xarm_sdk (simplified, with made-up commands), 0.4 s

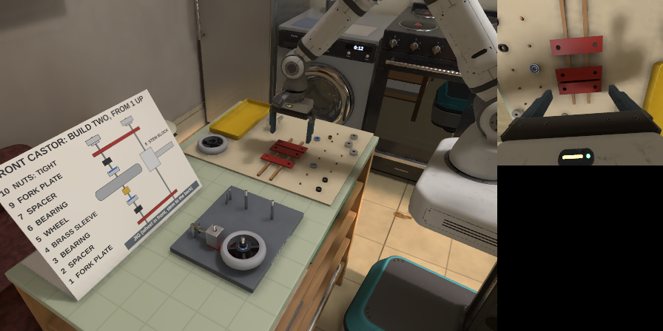R 557 124 869, 0 1 -100, 99 11 0, 110. Camera 87 975 1453, 48 -65 -59, -81 -59 -1
arm.set_servo_cartesian([557.4, 123.8, 869.2, 179.8, -0.3, 96.5])
arm.set_gripper_position(847)

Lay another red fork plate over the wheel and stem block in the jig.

arm.set_servo_cartesian([559.7, 115.4, 865.2, 179.8, 0.0, 96.5])
